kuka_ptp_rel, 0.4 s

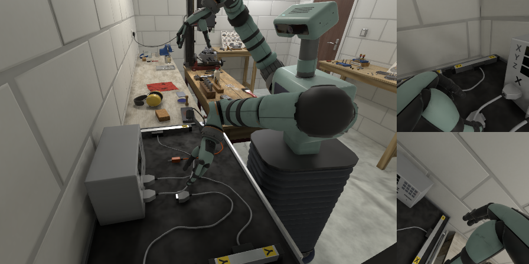R joints 147 45 -87 79 -110 109 -150, 467 -8 365, 0 0 -100, 100 0 0, 81, tips 13 -10 103, 18 89 104, 3 89 105. L joints 115 73 -107 123 106 -123 -134, 510 316 77, 61 9 -79, 14 -99 0, 30, tips 13 -10 104, 13 -69 105, 5 -37 63. Torso joints 229. Base. Camera 519 741 468, -8 -86 -51, -100 8 1

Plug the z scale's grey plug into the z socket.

L: PTP_REL {A1 -2.15, A2 1.98, A3 -1.71, A4 5.43, A5 -3.39, A6 0.29, A7 4.05}
L: GRIP(30.5)
